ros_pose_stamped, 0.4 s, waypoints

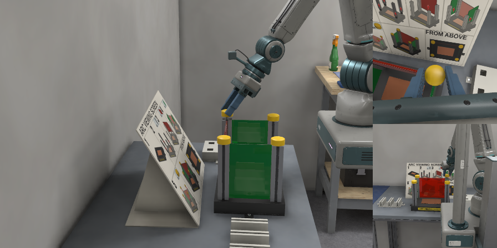R 498 171 225, 56 16 -81, 28 -96 0, 35. Base. Camera 495 1586 619, 9 -95 -30, -100 -9 -2
pose: {position: {x: 0.4976, y: 0.1712, z: 0.2254}, orientation: {x: -0.942, y: -0.133, z: -0.304, w: 0.042}}
gripper: {position: 0.0347}
base: {forward: 0.0000, left: 0.0000, turn_left: 0.000}

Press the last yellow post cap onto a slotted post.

pose: {position: {x: 0.4974, y: 0.1708, z: 0.2202}, orientation: {x: -0.942, y: -0.134, z: -0.304, w: 0.042}}
gripper: {position: 0.0247}
base: {forward: 0.0001, left: 0.0000, turn_left: 0.000}
